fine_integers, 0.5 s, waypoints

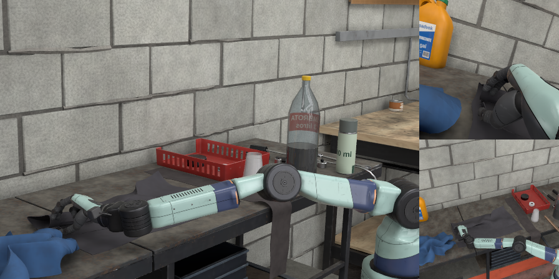R 955 35 933, 73 -23 -65, 39 -64 66, 30, tips 15 24 124, 24 69 126, 6 69 125, -9 40 66, -21 39 60. Camera 687 1647 1524, -7 -97 -22, -100 7 2
95543,3479,93287,22829,9016,8849,3041,1509,2392,12387,2350,6920,12550,618,6945,12516,-946,4027,6617,-2143,3918,5995

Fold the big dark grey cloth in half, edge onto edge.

95720,2426,93077,22830,9014,8848,0,1821,5567,11315,2198,5088,12057,520,5224,11923,-992,4023,6293,-2102,3922,5667
